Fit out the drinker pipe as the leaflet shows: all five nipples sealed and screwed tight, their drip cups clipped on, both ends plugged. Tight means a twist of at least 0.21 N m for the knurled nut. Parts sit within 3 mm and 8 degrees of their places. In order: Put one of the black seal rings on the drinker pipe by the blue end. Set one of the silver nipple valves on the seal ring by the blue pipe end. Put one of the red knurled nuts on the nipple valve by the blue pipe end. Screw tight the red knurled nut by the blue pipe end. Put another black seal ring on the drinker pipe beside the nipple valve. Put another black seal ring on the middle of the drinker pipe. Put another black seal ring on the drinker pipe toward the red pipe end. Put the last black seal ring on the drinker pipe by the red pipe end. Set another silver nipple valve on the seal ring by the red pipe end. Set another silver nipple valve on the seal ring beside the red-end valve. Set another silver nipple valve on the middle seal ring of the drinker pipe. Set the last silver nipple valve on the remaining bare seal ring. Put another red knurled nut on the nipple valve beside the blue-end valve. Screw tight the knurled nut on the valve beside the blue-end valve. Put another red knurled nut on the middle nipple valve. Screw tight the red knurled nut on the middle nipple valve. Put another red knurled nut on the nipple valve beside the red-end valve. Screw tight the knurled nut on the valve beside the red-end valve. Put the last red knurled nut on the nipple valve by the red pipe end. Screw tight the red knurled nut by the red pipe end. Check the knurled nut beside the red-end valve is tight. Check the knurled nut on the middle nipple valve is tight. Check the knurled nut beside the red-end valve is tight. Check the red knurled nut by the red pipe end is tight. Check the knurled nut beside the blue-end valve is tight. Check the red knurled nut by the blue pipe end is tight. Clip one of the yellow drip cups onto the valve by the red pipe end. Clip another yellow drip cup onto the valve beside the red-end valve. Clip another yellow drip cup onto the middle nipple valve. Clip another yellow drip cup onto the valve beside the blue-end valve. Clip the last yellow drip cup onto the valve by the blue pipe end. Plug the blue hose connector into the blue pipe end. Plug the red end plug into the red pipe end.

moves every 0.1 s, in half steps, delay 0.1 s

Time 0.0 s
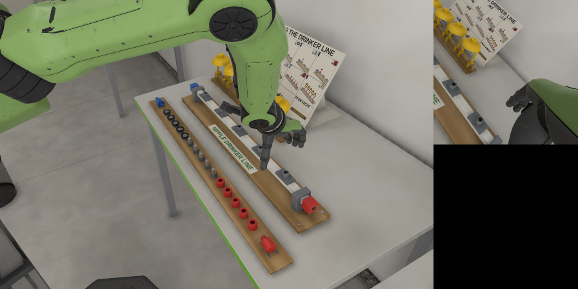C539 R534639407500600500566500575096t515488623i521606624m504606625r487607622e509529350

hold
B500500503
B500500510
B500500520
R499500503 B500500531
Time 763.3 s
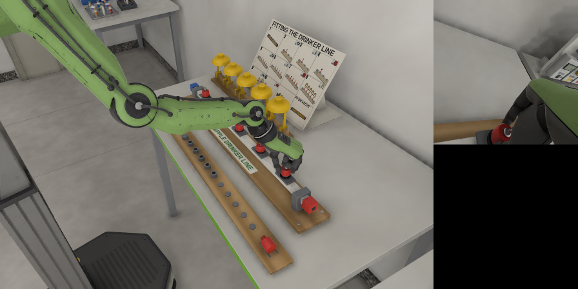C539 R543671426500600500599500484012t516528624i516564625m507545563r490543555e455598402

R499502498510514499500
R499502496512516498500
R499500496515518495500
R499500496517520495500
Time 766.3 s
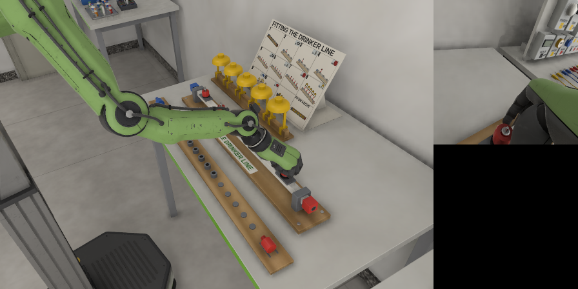C539 R543672426511596524591500458020t515523624i516571626m507544573r490541565e450599397

R503498503474476510500
R501498504475474508500
R501500504477472507500
R499500504478470505500
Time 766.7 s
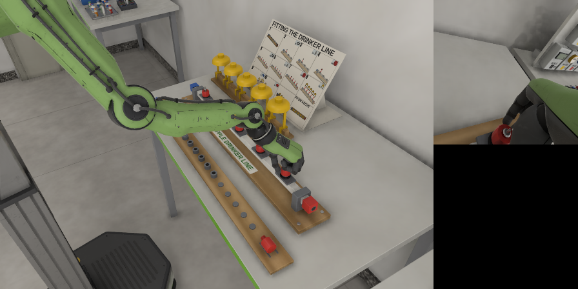C539 R543671426502600507597500475020t515523624i516571626m507544574r490541566e454598401

R499500504480470504500
R499500504480470502500
R501498504482470501500
R499500504481470500500
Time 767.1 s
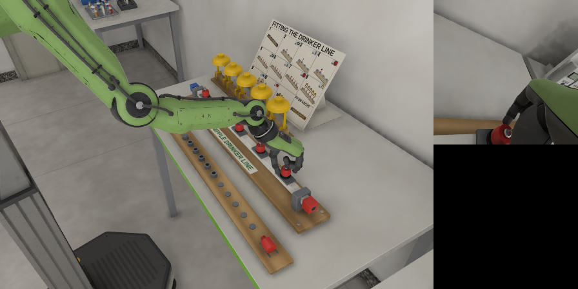C539 R543671426499600493600500496020t515523624i516571626m507544574r490541566e455598403

R499500504481468500500
R497502505482468497500
R497500503482468497500
R497502503482468497500
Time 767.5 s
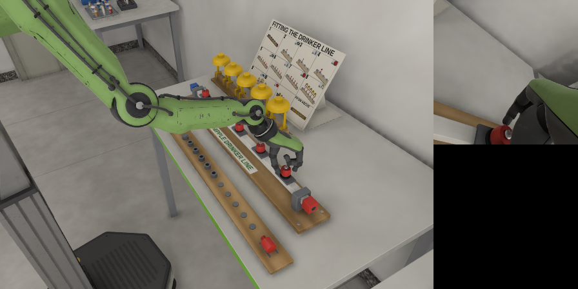C539 R543671426503598480598500518020t515523624i516571626m507544574r490541566e455598403

R497500503482468495500
R497500503484468495500
R497500503485470492500
R496502501485470492500
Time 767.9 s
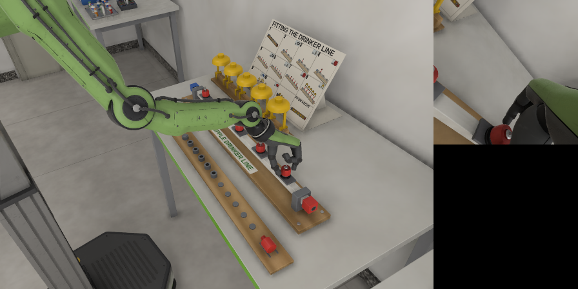C539 R543671426513594469592501540020t515523624i516571626m507544574r490541566e453599402

R494502502482468491500
R497500503484468490500
R494502502484470488500
R496500501486470488500
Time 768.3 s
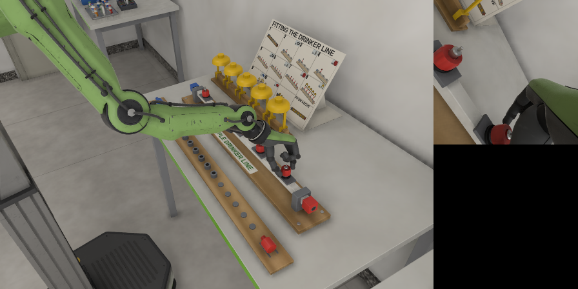C539 R543671426526589463581501559020t515523624i516571626m507544574r490541566e450600401

R496500501486470488500
R496502501488474487500
R496502501488478489500
R496502499494486494500
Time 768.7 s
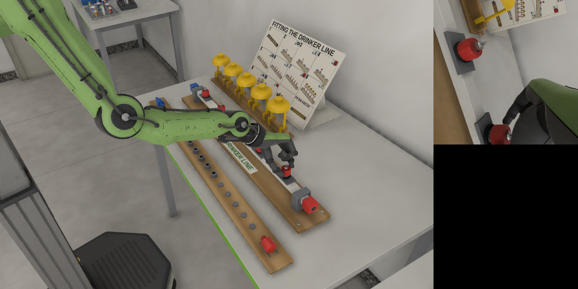C539 R543671426542582461568500574020t515523624i516571626m507544574r490541566e447601398

R498500501497494497500
R500500500
hold
Rt500504500i499496500
Rt500505500i499495500
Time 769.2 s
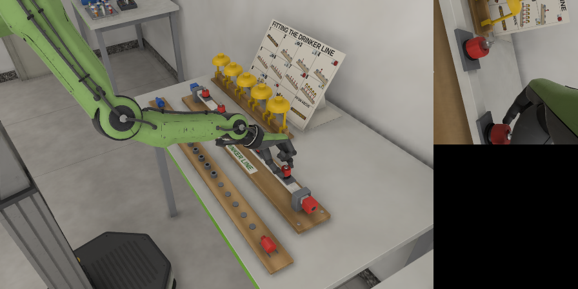C539 R543671426545580461564501577020t515523624i516571626m507544574r490541566e446602397

Rt500505500i500495500
Rt500499500i501494500
Rt500501500i500498500
Rt501507498i501493498m500500499r500500499
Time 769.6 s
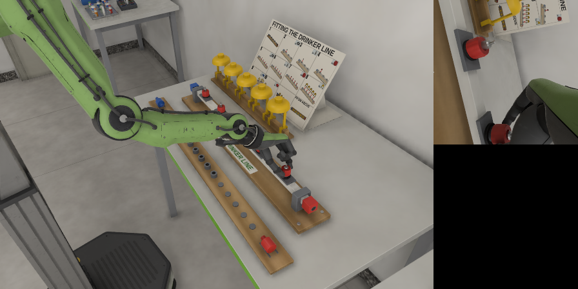C539 R543671426545580461564501577015t515525625i515566626m507544574r490541566e446602397

Rt501513497i501489496m500500497r500500497
Rt501516496i502486496
R500498500502502499500m500500497r500500497
R501498502505508503500i502486496m500500497r500500497
R501498502507516508500m500500497
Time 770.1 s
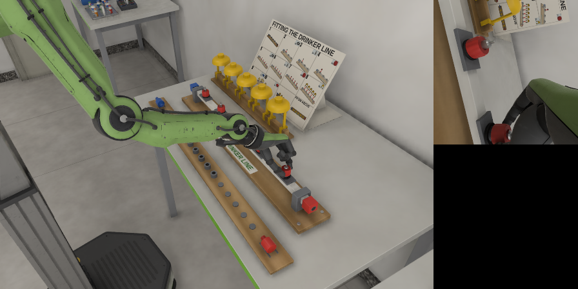C539 R543671426545581462565501576012t515527624i515564625m507544571r490541563e446601397

R503498501510522512500m500500497r500500497
R503498501512524513500
R502498499514526510500t503515496i502487496m500500497r500501497
R502498499514528510500
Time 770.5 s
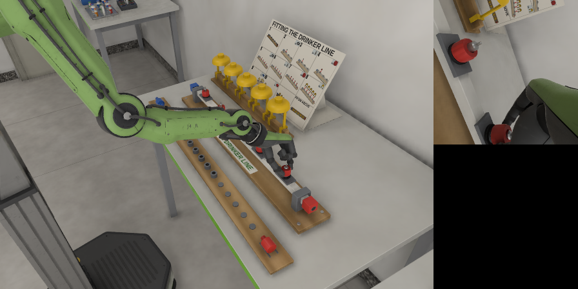C539 R543671426534586462574500567012t514527624i515564625m507544568r490541559e448601399

R504498499514528510500m500500497r500501498
R504500499514528510500
R502500499513528509500m500501498r500501499
R502500499515528508500
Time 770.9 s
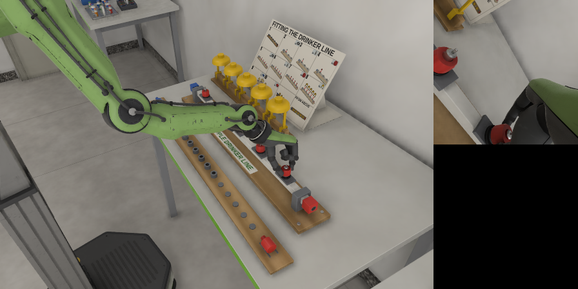C539 R543671426520592466586500551012t514527624i515564625m507544564r490542557e451600401

R504500499514528506500
R503498497514528506500
R501498497514528506500
R501500497514528506500t505512497i502490497r500501499
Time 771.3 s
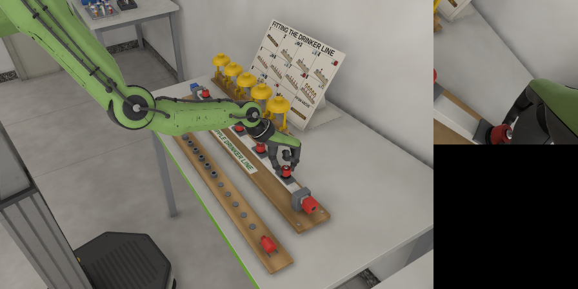C539 R543671426509596473594500533012t513527624i515564625m507545563r490543556e453599403

R501500497516528504500t505508498i501494498m499500499
R501498497515528502500t505509498i501492498
R501498497515528502500t504511498i501490498
R502500499515528502500t503509498i501491498
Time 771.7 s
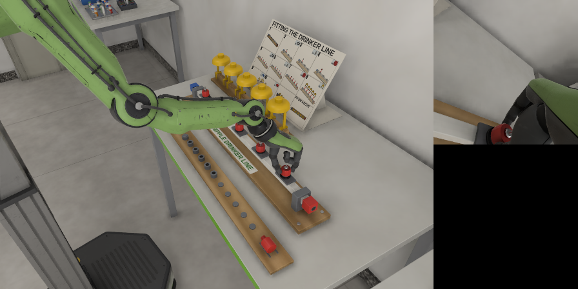C539 R543671426502598482599500514012t515527624i515565625m506545563r490544556e455598403

R502498499516528499500t502506499i501495499m500500501r500499501
R501498497516528499500i501494498
R501498497516526499500t502508498i501493498
R499498498518526497500t502507498i500494498
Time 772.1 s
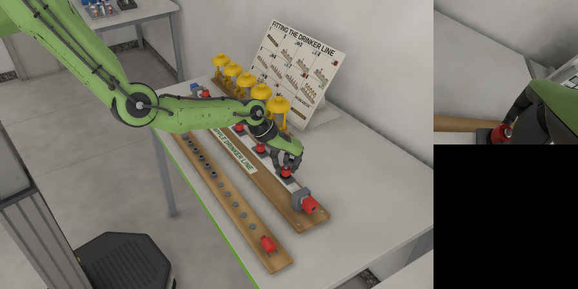C539 R543671426499600494600500494013t515527624i515564625m506545563r490543556e455598403

R499498498518526497500i500495499m500500501
R499500498520526496500r500500501
R501500497519526494500t503506499m500500502
R499500496521524494500
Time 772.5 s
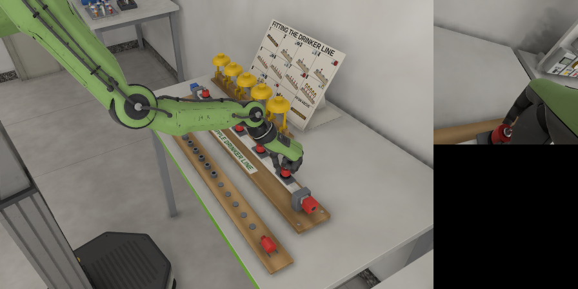C539 R543671426501600507597501476013t515527624i515565625m506545563r490543557e454598402

R499500496520522492500t503508498i501493498m500500501
R499500496522520491500t502506499i501495499
R499500496524518489500
R499500496524516489500
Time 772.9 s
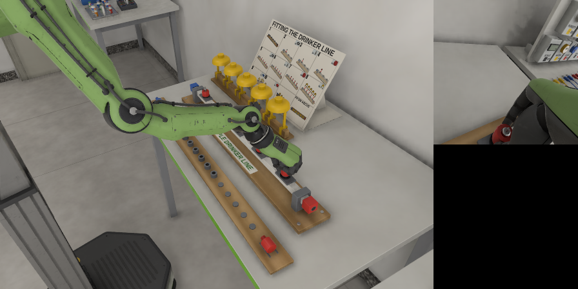C539 R543672426509597521592500460012t516527624i515564625m506545565r490543557e452599398

R497500497522512489500
R497500499520508490500
hold
R500500500
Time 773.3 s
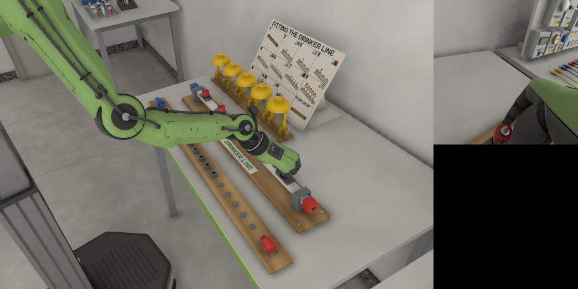C539 R543672426519592535588500452013t515527624i515565625m506545565r490543557e449600394

hold
hold
Rt501503499i500497499
Rt500499500i500499500
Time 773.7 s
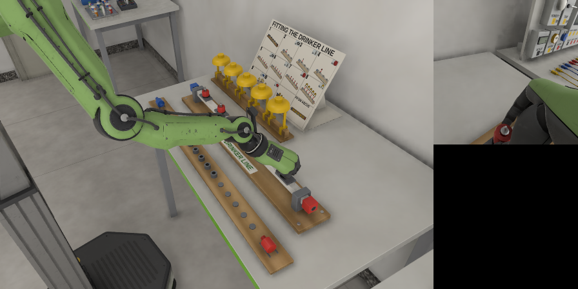C539 R543672426520591536588500452013t515527624i515565625m506545565r490543557e448600394

Rt500498500i500502500
Rt500497500i500503500
Rt500497500i500504500
Ri500504500m500500501r500499501
Rt500499500m500500502r500498504
Rm500499507r500499505
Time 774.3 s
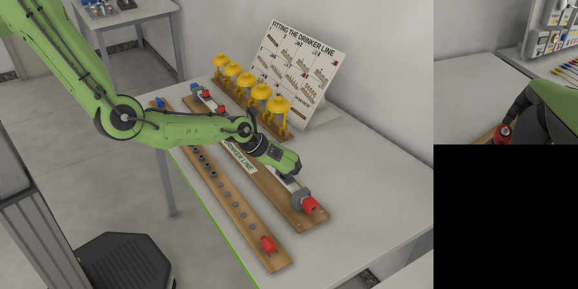C539 R543671426520591536588500452019t515523624i515570625m506545565r490542558e448600394

R501500502495498504500m500499507r500499506
R501498504486494509500m500500502
R502496506476490511500m500500502r500499503
R502498506473484513500m500500502
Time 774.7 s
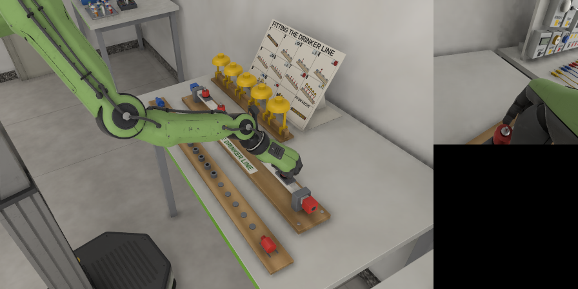C539 R543671426516594530589500454020t515523624i515571625m506544571r490540565e449599395

R504498505473480513500r500500501
R503498503474478510500m500500502
R503498503476476510500
R499500504477472507500
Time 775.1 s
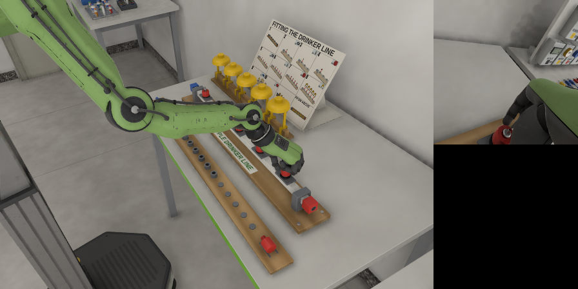C539 R543671426504599513595500468019t515523624i516571625m506543574r490540566e453598400

R501500504478470505500
R499502503478470505500
R501500504480470504500
R499500504480470502500
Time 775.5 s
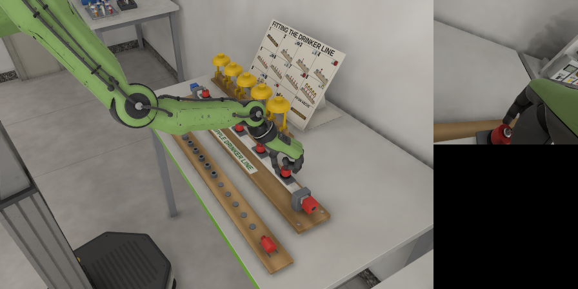C539 R543671426499600498599500488019t515523624i516571625m506543574r490540566e455598402

R499500504482470501500
R499500504481470500500
R499500504482468497500
R497500503482468497500
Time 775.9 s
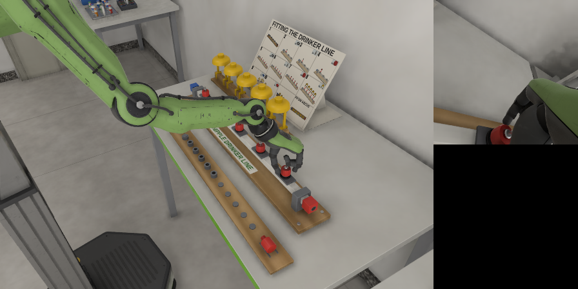C539 R543671426501599484600501510019t515523624i516571625m506543574r490540566e455598404

R494502502482470497500
R497500503482470495500
R497500505484468495500
R497500505483468493500
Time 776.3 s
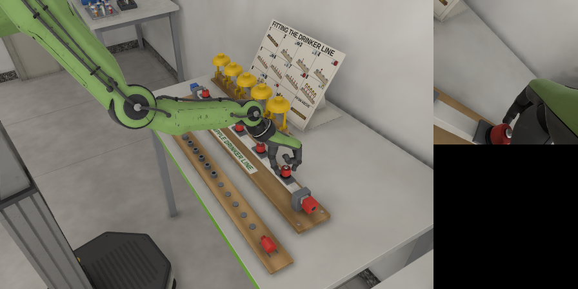C539 R543671426508596473595501532019t515523624i516571625m506543574r490540566e454598403

R494502502483468493500
R496502501482468491500
R496500501484470490500
R496500501484470490500
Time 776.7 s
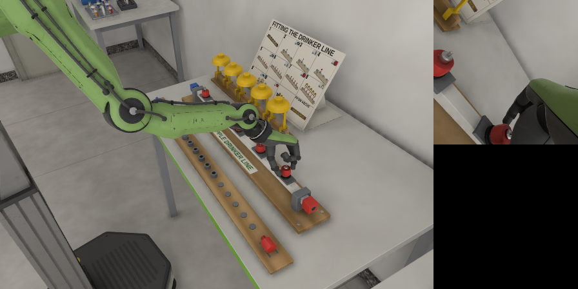C539 R543671426521591465585500552019t515523624i516571625m506543574r490540566e451600401

R496502501484470488500
R496502501485470486500
R494502500488472487500
R496502499488474487500
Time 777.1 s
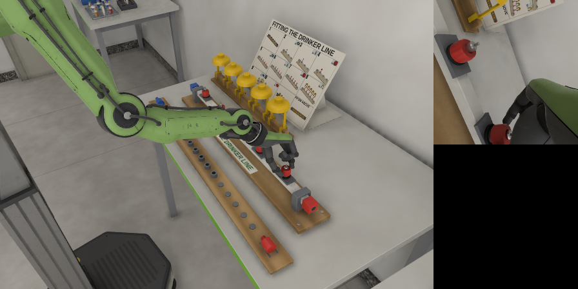C539 R543671426536585462572500569019t515523624i516571625m506543574r490540566e448601399

R497502499491482490500
R498502501
hold
R499500503500500500500
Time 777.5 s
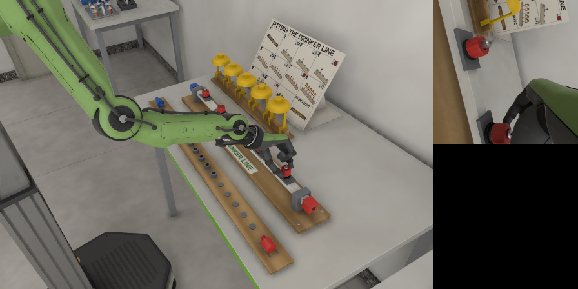C539 R543671426545581461565501576019t515523624i516571625m506543574r490540566e446601397

hold
Rt500505500i499495500
hold
Ri500495500
Rt500504500i500499500
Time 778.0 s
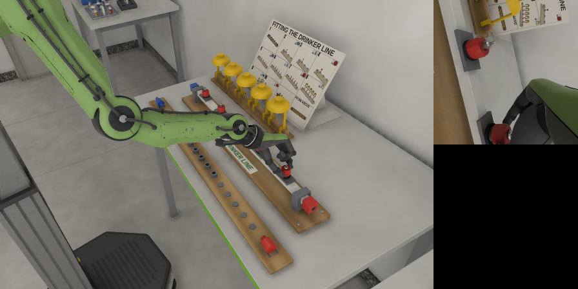C539 R543671426545581462564501576014t515526624i515568626m506543574r490540566e446602397

Rt500502499i501495499
Rt501508498i502490497m500500498r500500498
Rt501513497i502485496m500500497r500500497
Rm500500497r500500497
R500498500501504502500t501513496m500500497r500500497
R502498499506512506500m500500497r500500497
R504498499509518510500i502486496m500500497r500500497
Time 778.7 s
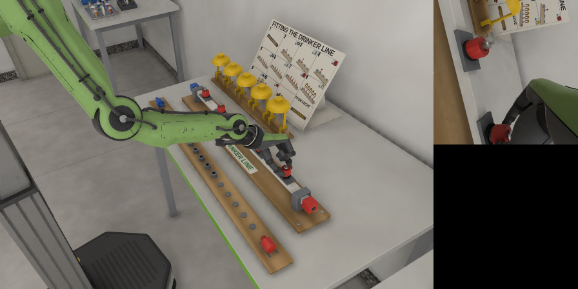C539 R543671426544581461565501576011t515528624i515565625m506543571r490540562e446602397

R504498499512524511500t502513497m500500497r500501497
R504498499512526513500
R504498499514528512500m500500497r500501497
R504500499514528510500
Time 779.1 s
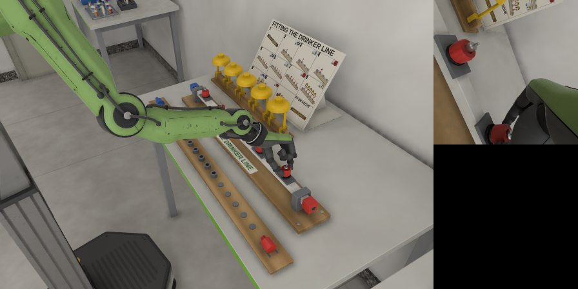C539 R543671426532587462576500565011t515528624i515565625m507544567r490541559e449601399

R504500499514528510500m500500497r500501498
R502500499513526509500
R502500499515528508500
R503498497515528508500m500502499r500501500
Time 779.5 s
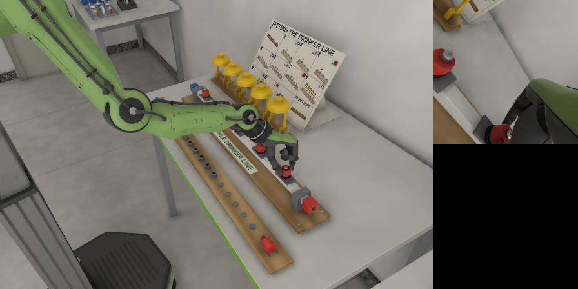C539 R543671426519592466587500549011t515528624i515565625m507544564r490542556e451600401

R503498497514528506500
R503498497514528506500
R502500499514528506500
R502500499516528504500
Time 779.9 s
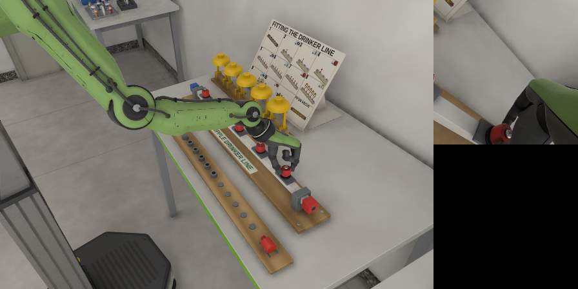C539 R543671426508596474595501531012t515528624i515565625m507545563r490543556e453599403

R502500499516528504500
R503500497515528502500
R501500497515528502500
R501500497517528501500
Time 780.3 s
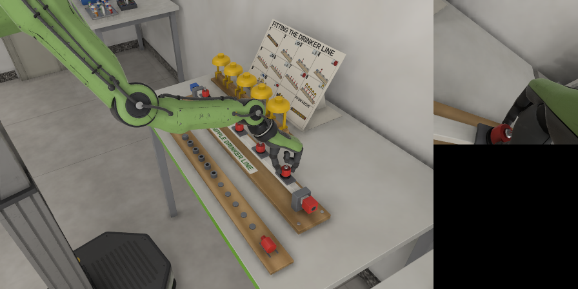C539 R543671426501599483599501511012t515528624i515564625m507545563r490543556e455598404

R501500497516528499500
R501500497516526499500
R499500498518526499500
R499500498518526497500
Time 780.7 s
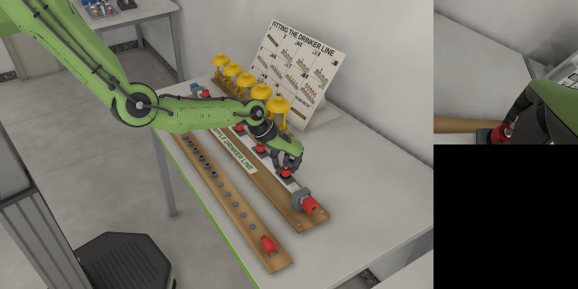C539 R543671426499600495600500492012t515527624i515564625m507545563r490543556e455598403

R499500498520526496500
R499500498520526496500
R499500498519524494500
R499500496521524494500t504514496i502488496
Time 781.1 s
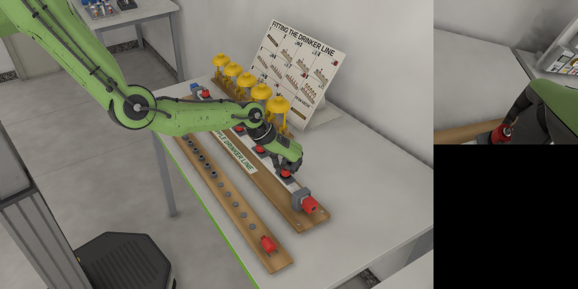C539 R543672426502600509596500473012t514528624i515564625m507545563r490543556e454598401

R499500496522522491500
R499500496524520490500
R499500496524516489500
R499500498524514489500
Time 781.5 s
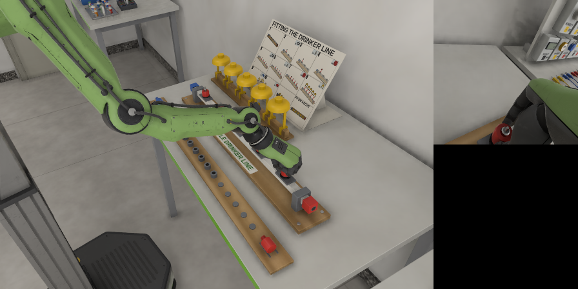C539 R543672426510597523591500459012t515528624i515564625m507545563r490543556e451599398

R499500498522510489500
R499500498516506491500
hold
hold
